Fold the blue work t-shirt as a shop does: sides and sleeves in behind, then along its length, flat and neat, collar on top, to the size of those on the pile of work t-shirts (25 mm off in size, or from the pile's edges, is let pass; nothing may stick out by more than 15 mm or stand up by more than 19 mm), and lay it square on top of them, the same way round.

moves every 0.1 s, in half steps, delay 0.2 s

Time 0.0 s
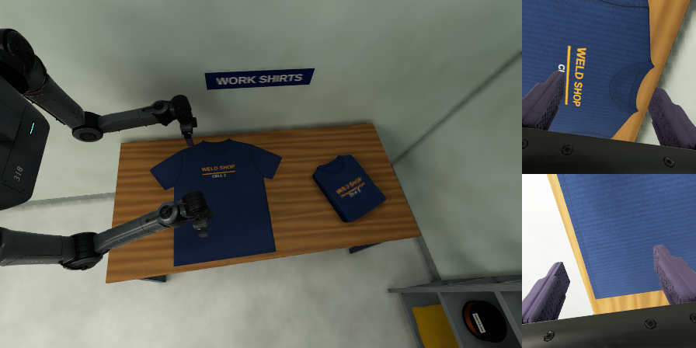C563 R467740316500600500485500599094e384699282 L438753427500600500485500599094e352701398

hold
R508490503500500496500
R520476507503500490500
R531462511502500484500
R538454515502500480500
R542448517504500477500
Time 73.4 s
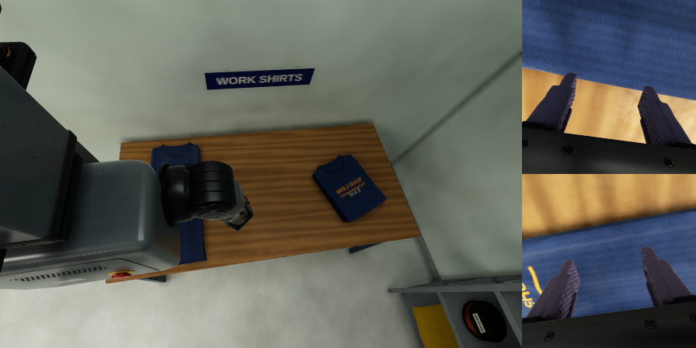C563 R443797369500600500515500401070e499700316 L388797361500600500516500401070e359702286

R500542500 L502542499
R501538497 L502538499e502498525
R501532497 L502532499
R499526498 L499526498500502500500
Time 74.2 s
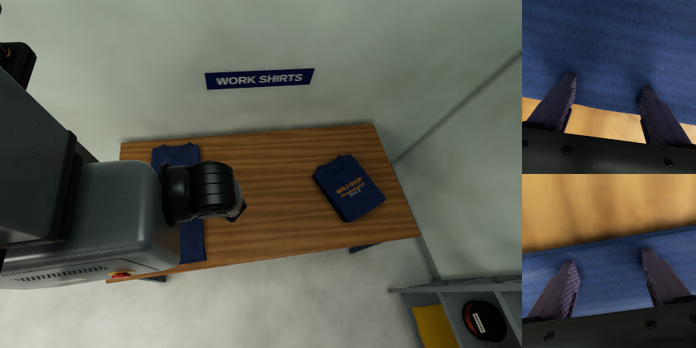C563 R443810369499600500516500401070e494699321 L388810361500600500515500401070e361701294

hold
L500502500
R501502502 L500504500
R500506500 L500506500
R500506500 L500508500
R500506500 L500508500
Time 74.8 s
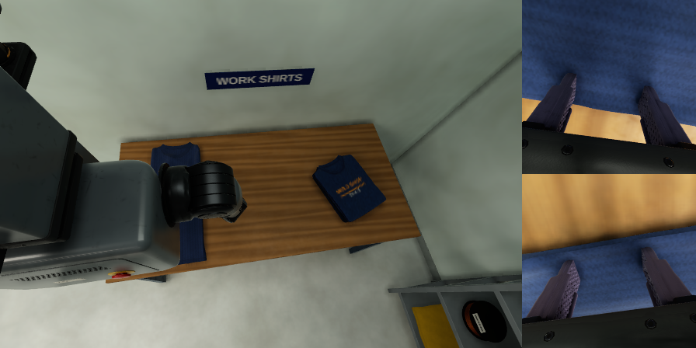C563 R443811369500600500515500401070e493699321 L388811361500600500515500401070e361701294

L499508498
R500504500 L499508498
hold
hold
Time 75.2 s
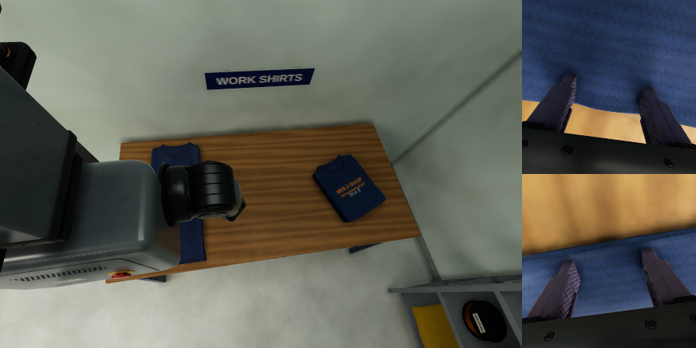C563 R443811369500600500516500401070e493699322 L388812361500600500515500401070e362701295

R501504497 L498504496
hold
hold
L499506498
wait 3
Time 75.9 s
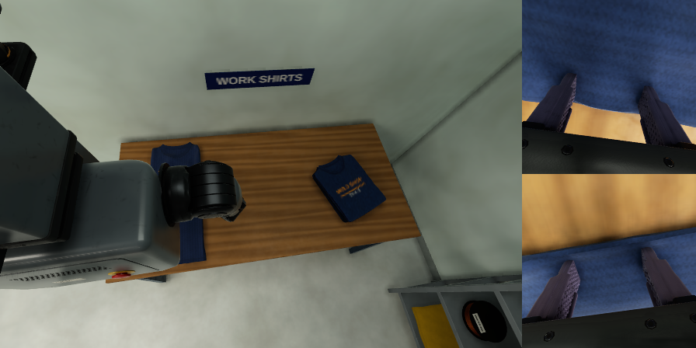C563 R443812369500600500515500401070e493699322 L388812361500600500515500401070e362701295

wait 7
R501506497500502500494 L498506496500500500494
hold
R501504497
hold
hold
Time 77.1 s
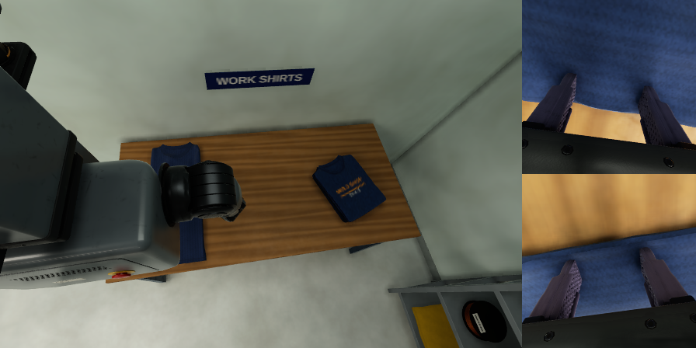C563 R443812369500600500515500401064e493699322 L388812361500600500515500401070e362701295

hold
R501506497500500500494 L500508496500500500494
hold
L498506496
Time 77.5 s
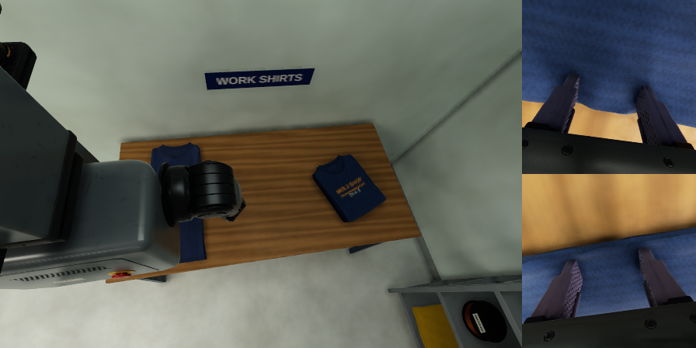C563 R443812369500600500515500401059e493699322 L388812361500600500515500401058e362701295

hold
R501504497500500500495 L500506496500498500495
hold
hold
hold
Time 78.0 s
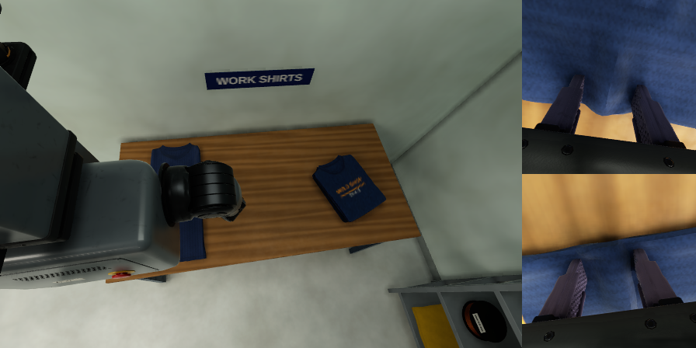C563 R443812369500600500515500401054e493699322 L388812361500600500515500401054e362701294

R501506497500500500494 L498508496498500501494
hold
L498508496500500500500
hold
R502506495500500500494 L500506496500500500494
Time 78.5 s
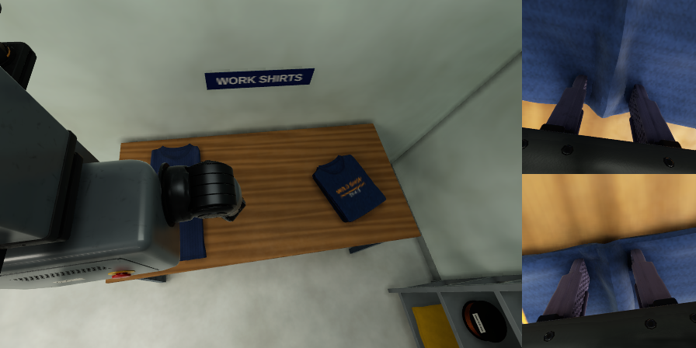C563 R443812369500600500515500401048e493699322 L388812361500600500515500401048e362701295

hold
hold
L498508496
R502506495500500500495 L498508496500500500495
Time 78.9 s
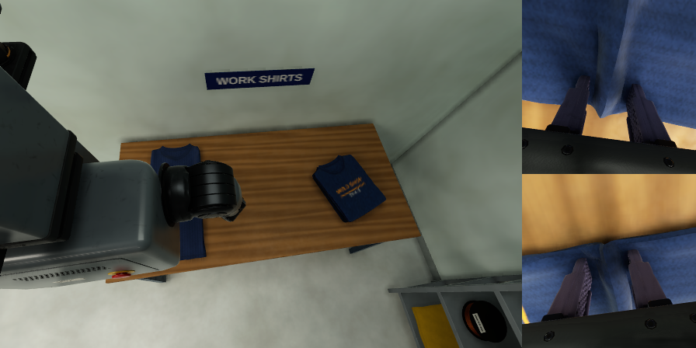C563 R443812369500600500515500401042e493699322 L388812361500600500515500401042e362701295

hold
L500506494
hold
R503506497499500498494 L498508496498500501494
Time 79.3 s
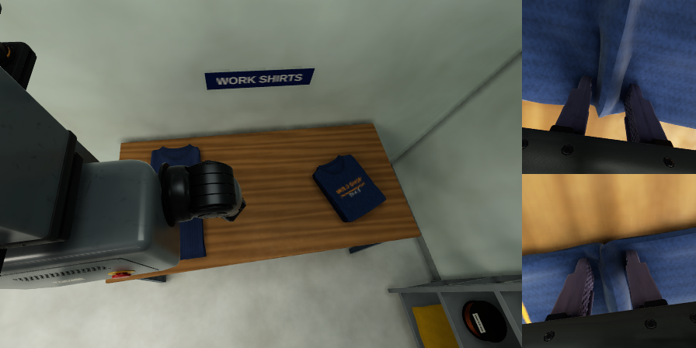C563 R443812369500600500515500401038e493699322 L388811361500600501515500401038e362701294

hold
R501506497
hold
R500504496500500500494 L500508496500498500494
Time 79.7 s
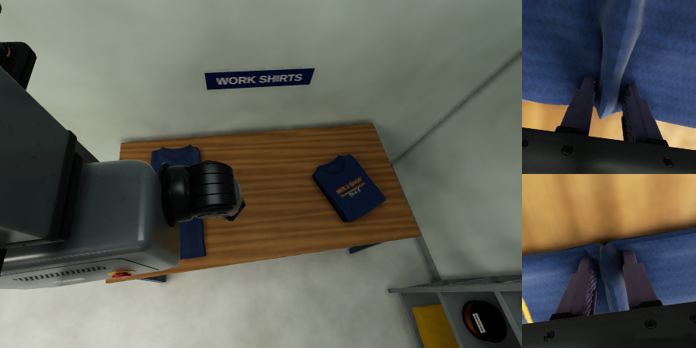C563 R443812369500600500515500401032e492699322 L388812361500600500515500401032e362701295

hold
L500508494500500500500
hold
R502504495500500500494 L500508494498500501494
hold
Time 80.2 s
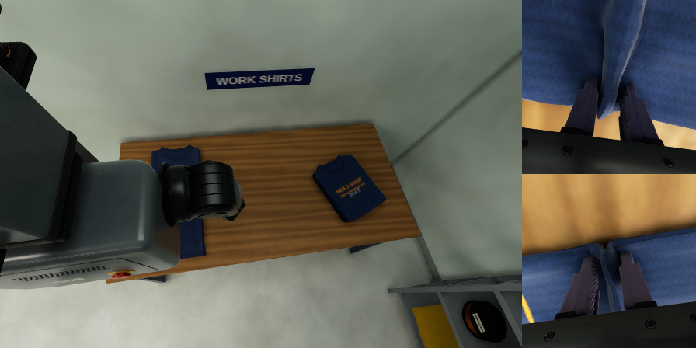C563 R443812369500600500515500401027e493699322 L388812361500600501515500401027e362701295

R503506497 L498508496500500500500
hold
R503504497498500501494 L500506494500500500494
hold
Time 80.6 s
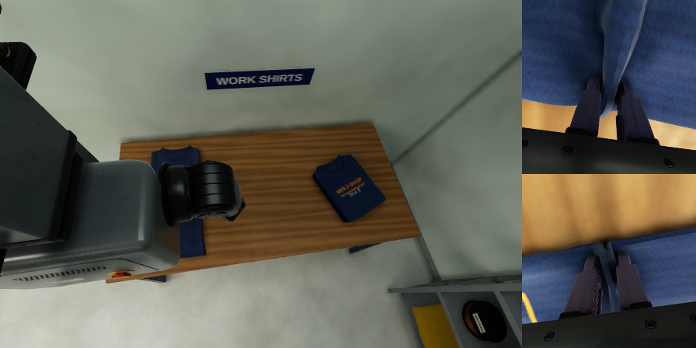C563 R443812369500600501515501401021e493699322 L388812361500600500515500401021e362701295

L498508496
hold
R503506497500500500495 L498506496498500501494
hold
L498508496
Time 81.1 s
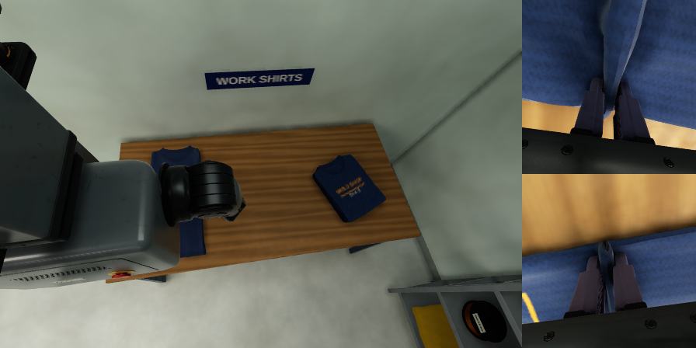C563 R443812369500600500515500401012e493699322 L388812361500600500515500401012e362701295

hold
R501504497499500498496 L498508496500498500496
hold
R501506497 L500506494
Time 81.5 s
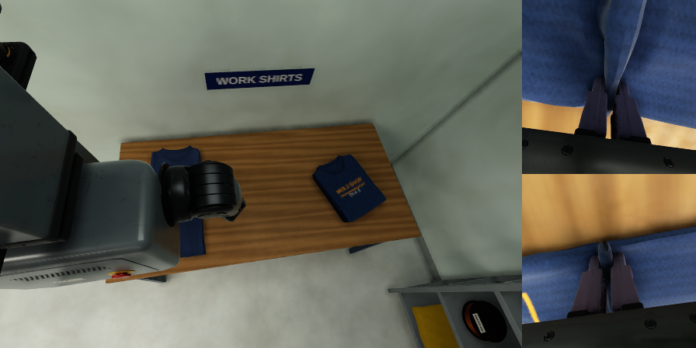C563 R443812369500600500515500401009e493699322 L388812361500600500515500401009e362701295

hold
hold
hold
L500508494
R501504497
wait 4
R501506497
hold
hold
R501504497
L500506494
hold
hold
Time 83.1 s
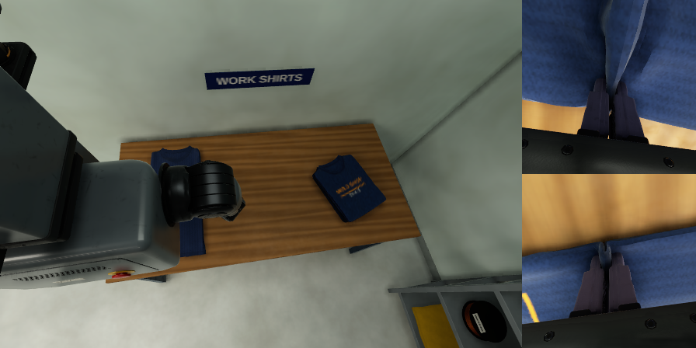C563 R443812369500600500515500401009e492699322 L388811361500600500515500401009e362701294

L498508496
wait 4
L500506494
hold
hold
hold
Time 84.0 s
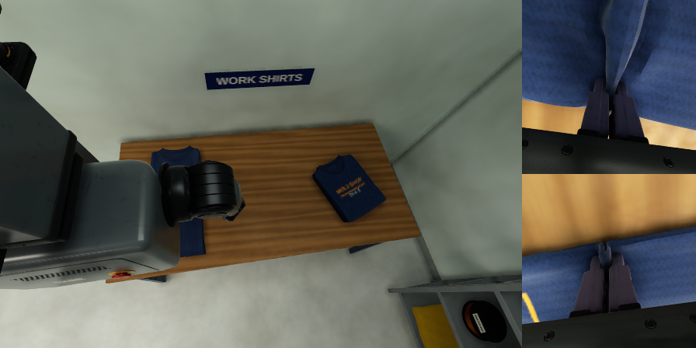C563 R443812369500600500515500401009e492699322 L388812361500600500515500401009e362701294

L498508494
hold
R501506497
hold
R501504497
hold
L500508494
hold
R501506497
hold
hold
hold
hold
R501504497
hold
hold
hold
R501506497
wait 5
R501504497
hold
R501506497
hold
hold
hold
hold
R501494497 L498498496
R502484499501500502500 L498488496498500501500
R502478499 L499480498
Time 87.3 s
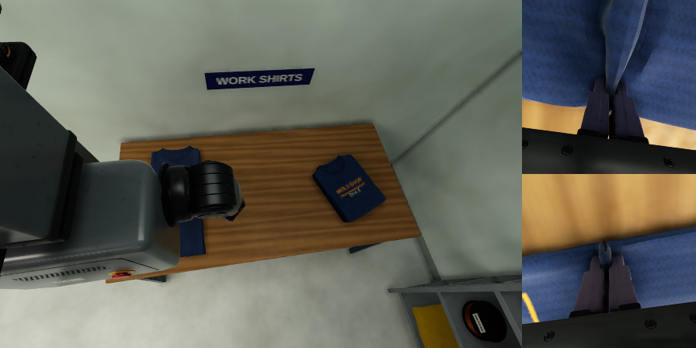C563 R443811369500600500515500401009e493699321 L388811361500600500515500401009e362701294

R502474504 L499474503
R500470504 L497470503
R498470505 L498468505
R500468506 L500468504
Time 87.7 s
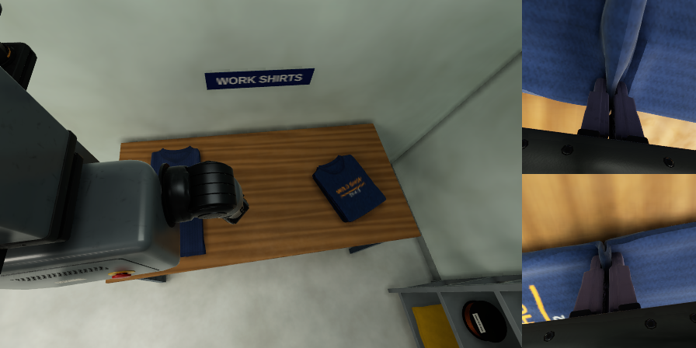C563 R443806369499600500515500401009e497700319 L388807361500600500515500401008e360701291

R500466506 L499468507
R501466508 L499466507
R499466507 L499464507
R499464509 L499464509
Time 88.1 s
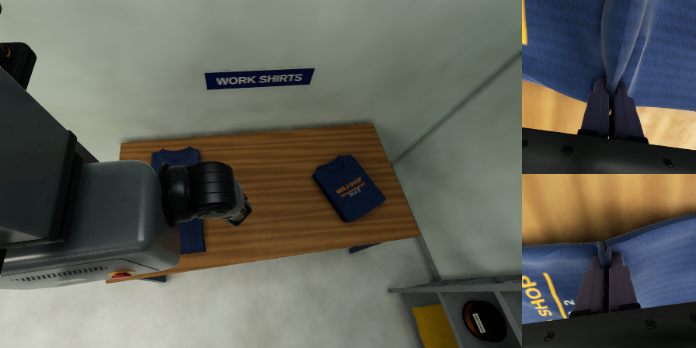C563 R443799371500600500515500401009e499700317 L387799362500600500515500401008e360702287

R498462512 L498462512
R497460514502500499500 L499462513503500501500
R497460514 L497462514
R496460517503500501500 L496460517503500501500
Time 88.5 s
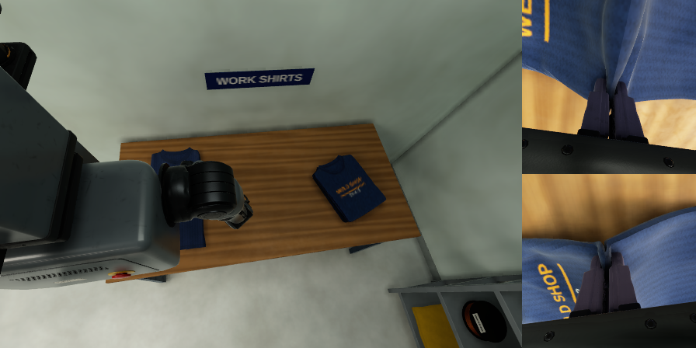C563 R443790373499600501515501401009e499700315 L387791364500600500515500401008e360702285

R496460521504500500500 L498458520504500500500
R498458522506500500500 L498458522504502500500
R496458523507500501500 L496458523504502500500
R498458527505500502500 L496456528507500501500
